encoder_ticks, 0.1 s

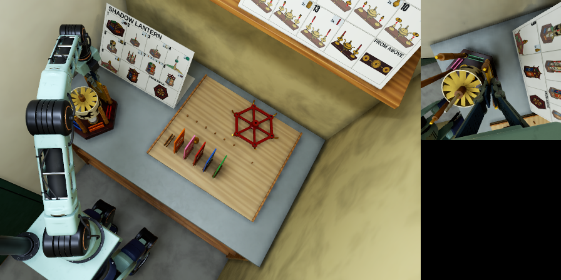R joints -34 44 2 69 -2 67 -53, 528 349 175, 0 -1 -100, 100 -2 0, 4. Torso joints 376. Base. Camera 156 -275 1321, 34 9 -93, 53 -84 12
1658,2553,2068,2835,2025,2809,1449,4,376,0,0,2048

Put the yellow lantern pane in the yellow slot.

1658,2556,2069,2841,2024,2800,1450,0,376,0,0,2048
